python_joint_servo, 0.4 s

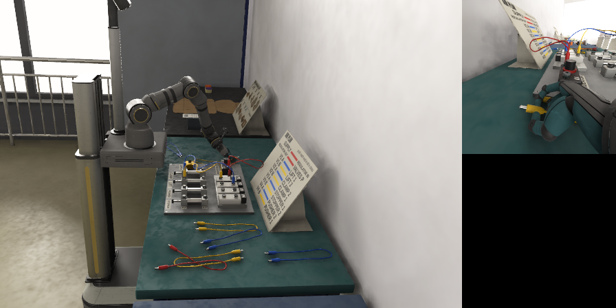R joints -18 60 18 98 86 -68 32, 530 106 11, 72 -4 -69, -5 -100 0, 1, tips 14 28 90, 20 45 92, 5 38 52. Torso joints 593. Base. Camera 295 -1745 832, 11 92 -39, 99 -9 6
arm.servo_j([-0.315, 1.054, 0.306, 1.710, 1.502, -1.186, 0.566])
arm.gripper.move(0.001)
arm.move_thumb(0.014, 0.028, 0.090)
arm.move_index(0.020, 0.045, 0.092)
arm.move_middle(0.005, 0.038, 0.052)
torso.move(0.593)
base.move(0.000, 0.000, 0.000)

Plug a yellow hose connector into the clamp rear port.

arm.servo_j([-0.132, 0.764, 0.426, 1.856, 1.738, -1.098, 0.063])
arm.gripper.move(0.000)
arm.move_thumb(0.017, 0.041, 0.083)
arm.move_index(0.018, 0.033, 0.085)
